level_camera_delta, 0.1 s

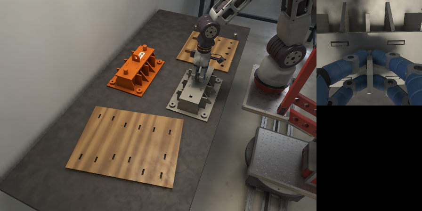R 185 724 804, -2 100 -3, -39 -4 -92, 0, tips 19 -7 145, 18 9 145, -18 8 145, -18 -7 145. Base. Camera 840, 0 75 66, 100 0 0

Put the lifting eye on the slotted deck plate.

R500502500500500500501t500521488i500470481m500468480r500530482 B500500500
